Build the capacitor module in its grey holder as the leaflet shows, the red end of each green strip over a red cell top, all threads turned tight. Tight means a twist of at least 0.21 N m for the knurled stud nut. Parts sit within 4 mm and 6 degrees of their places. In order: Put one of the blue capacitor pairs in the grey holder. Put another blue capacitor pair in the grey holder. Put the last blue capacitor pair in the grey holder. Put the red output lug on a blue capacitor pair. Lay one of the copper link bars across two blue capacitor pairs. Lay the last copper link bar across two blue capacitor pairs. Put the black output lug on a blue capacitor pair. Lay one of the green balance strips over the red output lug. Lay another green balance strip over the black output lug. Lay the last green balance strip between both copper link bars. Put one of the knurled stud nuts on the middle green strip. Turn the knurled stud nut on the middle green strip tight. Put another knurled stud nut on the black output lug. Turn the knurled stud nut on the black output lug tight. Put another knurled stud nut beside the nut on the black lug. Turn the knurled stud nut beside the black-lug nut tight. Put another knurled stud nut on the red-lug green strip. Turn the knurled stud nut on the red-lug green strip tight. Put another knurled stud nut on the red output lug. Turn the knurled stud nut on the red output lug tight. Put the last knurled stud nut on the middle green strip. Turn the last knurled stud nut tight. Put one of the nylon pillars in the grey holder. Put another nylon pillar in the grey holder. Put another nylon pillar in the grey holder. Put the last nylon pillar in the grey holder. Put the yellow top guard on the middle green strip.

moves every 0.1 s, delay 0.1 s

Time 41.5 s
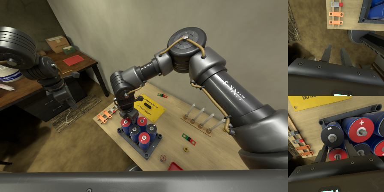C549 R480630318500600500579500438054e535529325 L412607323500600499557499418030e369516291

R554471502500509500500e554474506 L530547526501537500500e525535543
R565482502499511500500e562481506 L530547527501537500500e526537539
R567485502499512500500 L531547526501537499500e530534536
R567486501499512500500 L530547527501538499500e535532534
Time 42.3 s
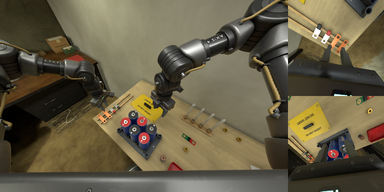C549 R527612320499600500558500418054e586516324 L435645344500600500460499409030e395542319

R566486501500512499500 L514523514501519500500e516522509
R565485501500512500500 L507512507501511500500
R565485500500512500500 L503504502
R565486501500512499500e558499460 L501500500
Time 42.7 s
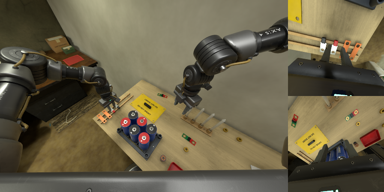C549 R553606322499600500543501410054e614515312 L440653349499600500439500421030e399548322

R565486501500511499500e551497456
R564485503500511499500e545494453
R560486502499511499500e539498455
R549489502500509499500e529502465 L500500500
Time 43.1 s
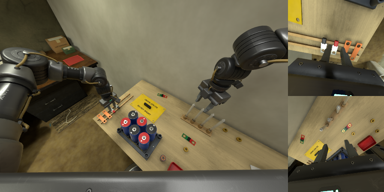C549 R579601323499600500528500404054e633514294 L440654349500600500439500421030e399548322

R535492501500506499500
R519495501500503499500
hold
hold
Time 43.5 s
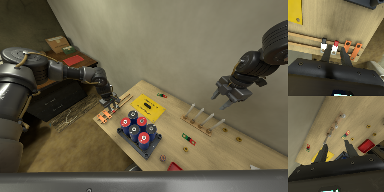C549 R591598323500600500521500402054e639515288 L440654350499600500439500421030e399548322

hold
hold
hold
hold
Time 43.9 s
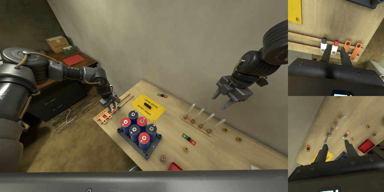C549 R591598323500600500521500402054e639515288 L440654350500600500439500421030e399548322

R500501501
hold
hold
hold
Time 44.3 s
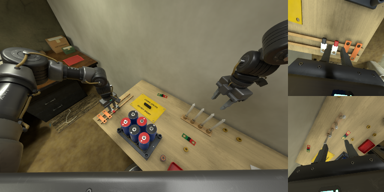C549 R591598324500600500521500402054e639515288 L440654350500600500439500421030e399548322

L500502499
L499510499
L498520499499500499500
L498525500
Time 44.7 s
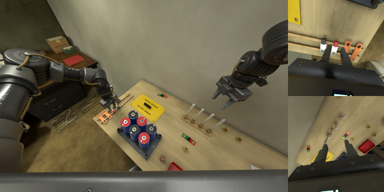C549 R591598324500600500521500402054e638515288 L440657349500600500439500421030e399551322

L499525500
L500519500
L500512500
L500505500e500507500
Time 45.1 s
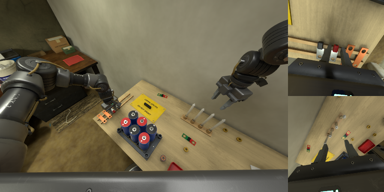C549 R591598324500600500521500402054e639515288 L440665349500600499439500421030e401557322

Le498505499
hold
hold
hold
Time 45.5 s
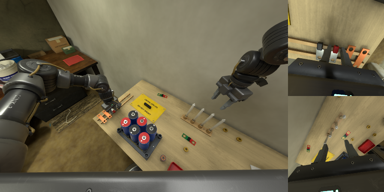C549 R591598324500600500521500402054e639515288 L440666349500600500439500421030e400558322

L500500500500500500470
hold
hold
hold
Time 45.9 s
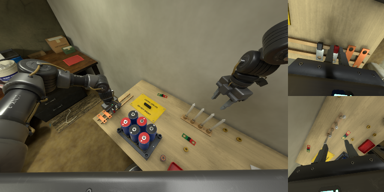C549 R591598324500600500521500402054e639515288 L440666349500600500439500421015e400558322

L501494498500504500500
L503484495500512500500
L507475492500525500500
L511471487500538500500
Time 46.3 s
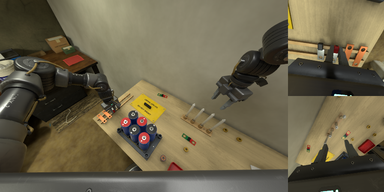C549 R591598324500600500521500402054e639515288 L441661348500600500427500432015e400553322

L513469484500547500500
L513468482500550500500
L513469482500551500500e503476499
L513469482500552500500
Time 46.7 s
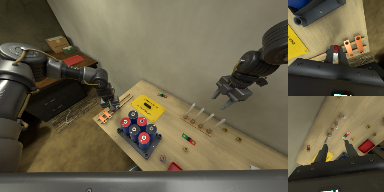C549 R591598324500600500521500402054e638515288 L446648341500600500400500493015e401542322

L513469483500552500500
L513469483500552500500
L514469482500552500500
L514469482499552500500e511469496
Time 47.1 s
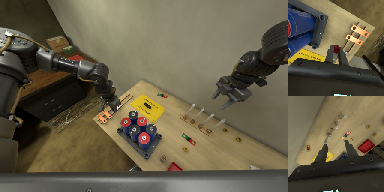C549 R591598324500600500521500402054e639515288 L452636334500600501420500561015e403532321

L513469482499551501500
L512471483500551500500
L513473482500552500500
L513477483499551500500
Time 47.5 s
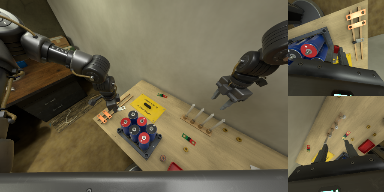C549 R591598324500600500521500402054e638515288 L457624327500600501480499598015e407520319

L513484483499550500500e513482496
L513495484500549500500e514490500
L511503485500543500500e514498503
L509508488499534500500e512504505
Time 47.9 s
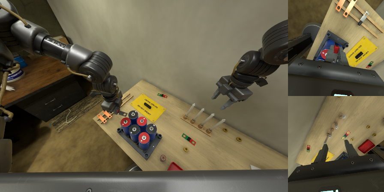C549 R591598324500600500521500402054e638515288 L462621321500600501546499589015e412516319

L505509493499521500500
L502506497
hold
hold
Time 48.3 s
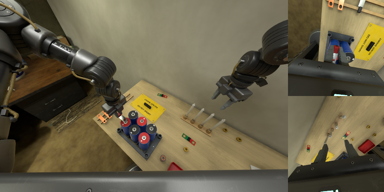C549 R591598324500600500521500402054e639515288 L464623319500600500561500579015e415517320

L500500500
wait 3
L500501500
L501502500
L501504500
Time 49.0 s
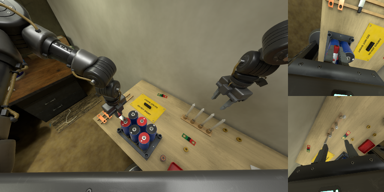C549 R591598324500600500521500402054e639515288 L464624319500600500561500579015e415518320

L500505500
L500505500
L500505500
L500505500
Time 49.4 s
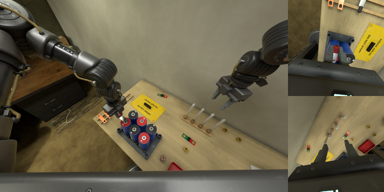C549 R591598324500600500521500402054e639515288 L464626319500600500561500579015e415520321

L500505500
L500505500
L500505500
L500505500
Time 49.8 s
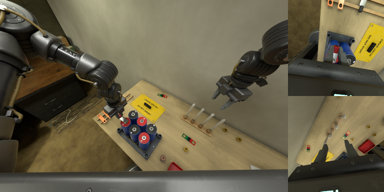C549 R591598324500600500521500402054e639515288 L464628319500600500561500579015e416522322

L500504500
hold
hold
hold
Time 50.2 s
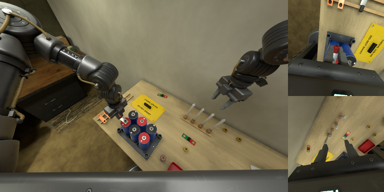C549 R591598324500600500521500402054e639515288 L464629319500600500561500579015e416523322

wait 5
L500500499500500500512
hold
hold
hold
L499494501500499500500
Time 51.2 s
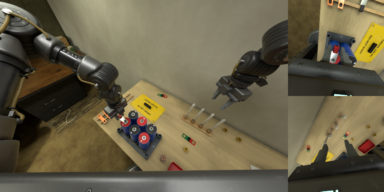C549 R591598324500600500521500402054e639515288 L464629319500600500561500579027e416523322

L498483502500495500500
L493476504500484500500
L487479508500468500500
L481487513500455500500
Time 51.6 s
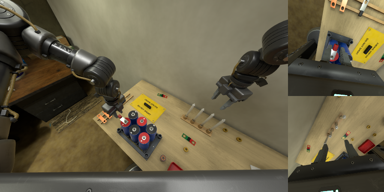C549 R591598324500600500521500402054e638515288 L461622321500600500542500591027e411517319

L479495515500449500500e478499493
L478503516500447500500e479504495
L479511515500448500500e481512498
L479518514500448500500e482518500
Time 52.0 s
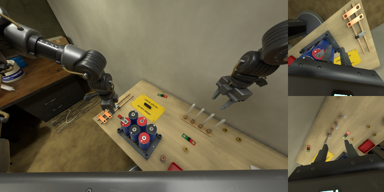C549 R591598324500600500521500402054e639515288 L453622327500600500472500596027e403519317

L480522515501448500500e483521501
L480526515501448500500e484523501
L479528515500447500500
L479528515500448500500
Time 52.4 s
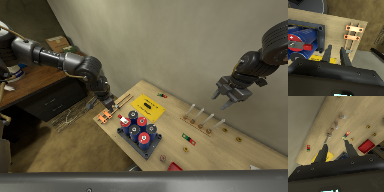C549 R591598324500600500521500402054e639515288 L445632333501600500415501553027e396528317

L479528515500448500500
L479528515500448500500
L479528515500448500500e490524499
L480527514501449501500
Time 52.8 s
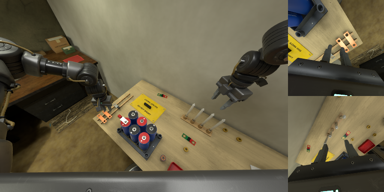C549 R591598324500600500521500402054e639515288 L436644338501600499401501483027e390540316

L480527514501449501500
L482524512500454500500
L486518510500463500500
L491512506500476500500
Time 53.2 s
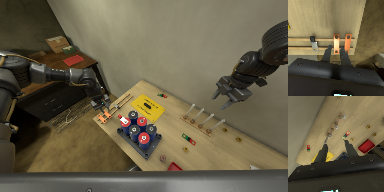C549 R591598324500600500521500402054e639515288 L429653343500600500431500428027e387549315

L496506503501489500500
L499502502501497500500
L500500500
hold
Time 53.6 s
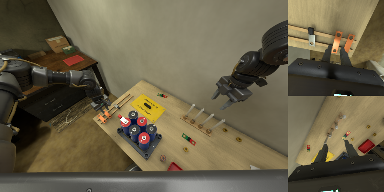C549 R591598324500600500521500402054e639515288 L428655344500600500439501421027e386551315

hold
hold
L499510499500500500507
L499520499
L499526498
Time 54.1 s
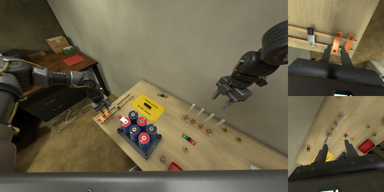C549 R591598324500600500521500402054e639515288 L427659344500600500439500421034e386554315

L499524500500501500500
L499518500
L500511500
L501505500
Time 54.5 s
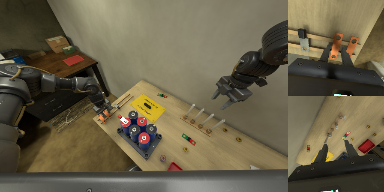C549 R591598324500600500521500402054e639515288 L427667344500600500438500422034e388559316

hold
hold
hold
L499499500500500500466
hold
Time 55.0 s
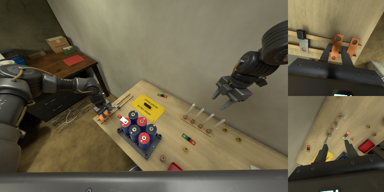C549 R591598324500600500521500402054e639515288 L427667344500600500438500422030e388559316

L500500500
hold
L504494500
L509482500
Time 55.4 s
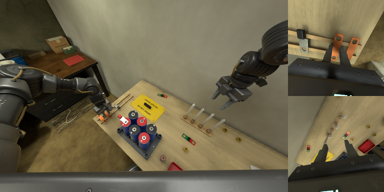C549 R591598324500600500521500402054e639515288 L427667344500600500438500422023e388559316

L520469500
L533459498
L543455496
L546453495499499501500
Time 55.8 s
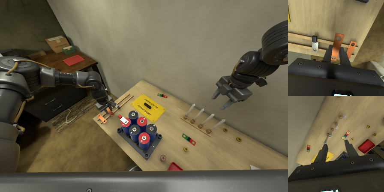C549 R591598324500600500521500402054e639515288 L439652344500600501438501422023e393550319

L546454492
L545454490e530468509
L544454487e532467507
L543453484500500500500e530466504
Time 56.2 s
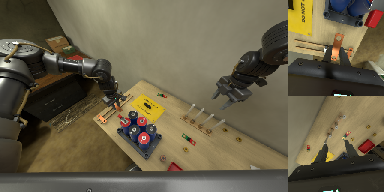C549 R591598324500600500521500402054e639515288 L457633340500600500439500421023e405538323

L545460479e535467503
L548470474e542468502
L549484469e546479503
L548498465e547495504
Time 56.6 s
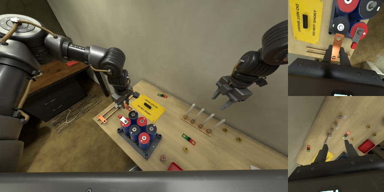C549 R591598324500600500521500402054e639515288 L476621331499600500439500421023e422526325

L541507466e541506505
L529511473e532509504
L517509483
L507506492
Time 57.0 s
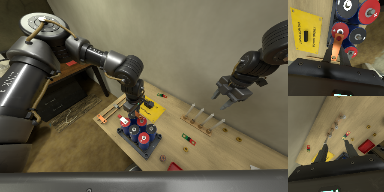C549 R591598324500600500521500402054e638515288 L490624320499600500439500421023e435529326

L501502498
hold
hold
hold
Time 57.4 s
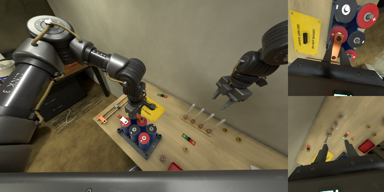C549 R591598324500600500521500402054e639515288 L490625319500600500439500421023e436529327

L500500500
L499501500
L499501499
L499503499
L499504499
L499505500
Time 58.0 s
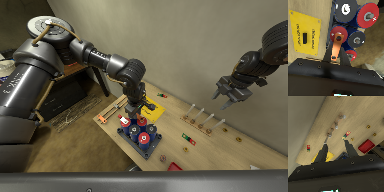C549 R591598324500600500521500402054e639515288 L490625319500600500439500421023e436530327

L500505500
L500505500
L500505500
L500505500
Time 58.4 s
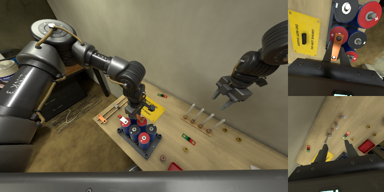C549 R591598324500600500521500402054e639515288 L490628319500600500439500421023e436532327

L500505500
L499505500
L499505499
hold
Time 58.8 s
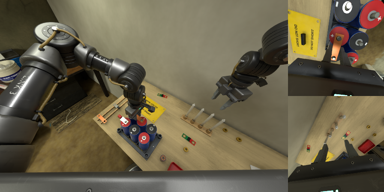C549 R591598324500600500521500402054e639515288 L490630319500600500438500421023e436534328

L500500500
hold
hold
hold
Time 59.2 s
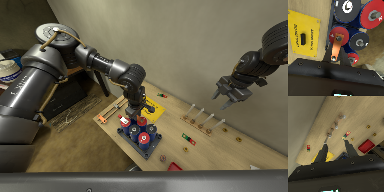C549 R591598324500600500521500402054e639515288 L490630319500600500439500421023e436534328

hold
hold
L500500500500500500510
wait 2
L499500499
hold
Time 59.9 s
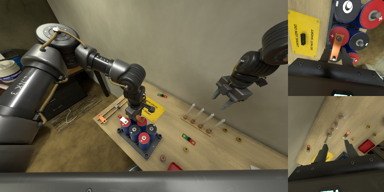C549 R591598324500600500521500402054e639515288 L490630319500600500439500421033e436534328

L497492500
L493480502
L478474506
L460477509
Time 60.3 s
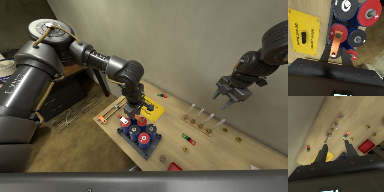C549 R591598324500600500521500402054e638515288 L486624320500600500438500421033e431529326

L444485513500499500500
L438494514
L439507514e442503487
L442518514e448513487
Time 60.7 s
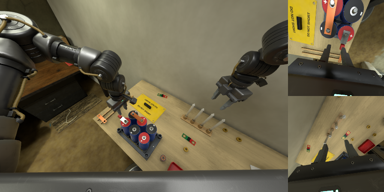C549 R591598324500600500521500402054e639515288 L463621325500600500439500421033e408527321

L446529512e454522488
L450536511e458527488
L452540511e464529488
L452542512e464530486
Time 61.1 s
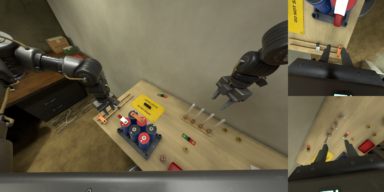C549 R591598324500600500521500402054e639515288 L442634329500600499439499421033e390537316

L453541511e468530485
L454541510e472526485
L462534509
L471526507
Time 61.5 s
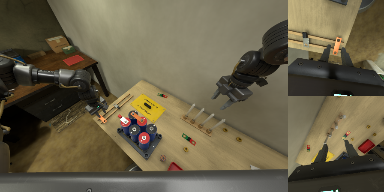C549 R591598324500600500521500402054e639515288 L424650333500600499439499421033e379547310

L482516504
L492507502
hold
hold
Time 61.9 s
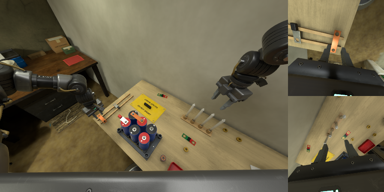C549 R591598324500600500521500402054e639515288 L419655334500600500439500421033e377550308

L500500500
L500500500
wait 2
L501510501
L502520502
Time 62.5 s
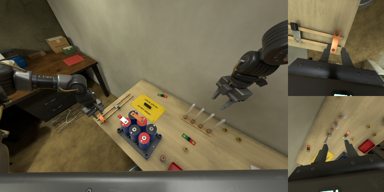C549 R591598324500600500521500402054e639515288 L419655334500600500439500421033e377551309

L502526501500500499500
L501525501
L500519500
L500512500500501500500
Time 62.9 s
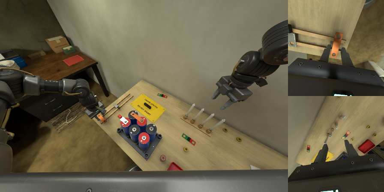C549 R591598324500600500521500402054e639515288 L420665335500600500439500421033e379558309

L501505500
hold
hold
L499500500
